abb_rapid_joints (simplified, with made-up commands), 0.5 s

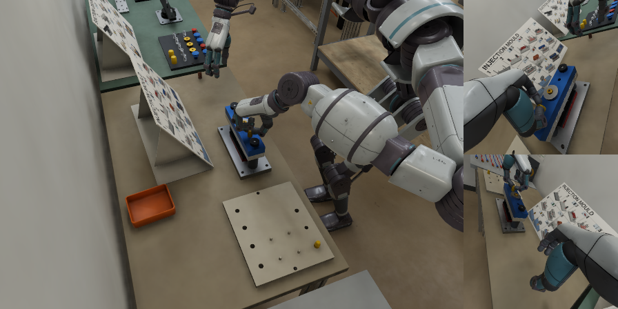R joints 107 61 -78 126 80 -58 11, 611 -123 141, 1 0 -100, 58 81 1, 67, tips 21 14 153, 33 102 155, 9 102 154. L joints 97 76 -69 137 63 -62 37, 572 237 136, 4 1 -100, -89 46 -4, 0, tips 25 -44 133, 27 -70 136, 9 -56 79. Torso joints 428. Base. Camera 756 941 885, -12 -64 -76, -98 18 0
T_ROB_R: MoveAbsJ [106.7,60.6,-77.8,125.6,79.5,-58.4,11.4], v10, fine, tool0;
T_ROB_R: g_MoveTo 67.3;
T_ROB_R: Set_thumb [21.2,14.1,153.1];
T_ROB_R: Set_index [33.5,101.5,154.9];
T_ROB_R: Set_middle [8.8,102.1,154.2];
T_ROB_L: MoveAbsJ [96.8,76.4,-69.3,136.8,63.2,-61.8,36.7], v10, fine, tool0;
T_ROB_L: g_MoveTo 0.0;
T_ROB_L: Set_thumb [24.5,-43.9,133.0];
T_ROB_L: Set_index [27.1,-70.2,135.7];
T_ROB_L: Set_middle [8.6,-55.8,78.8];
Set_torso [428.4];
Set_base [0.0,0.0,0.0];

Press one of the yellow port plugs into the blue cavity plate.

T_ROB_R: MoveAbsJ [106.7,60.5,-77.8,125.5,79.6,-58.4,11.3], v10, fine, tool0;
T_ROB_R: g_MoveTo 67.4;
T_ROB_R: Set_thumb [21.3,13.7,153.2];
T_ROB_R: Set_index [33.3,101.0,154.9];
T_ROB_R: Set_middle [8.8,102.3,154.2];
T_ROB_L: MoveAbsJ [96.1,76.3,-69.6,136.7,62.2,-61.2,36.8], v10, fine, tool0;
T_ROB_L: Set_thumb [25.5,-53.9,129.5];
T_ROB_L: Set_index [29.1,-60.4,130.4];
T_ROB_L: Set_middle [8.6,-55.8,78.7];
Set_base [0.1,-0.1,0.0];
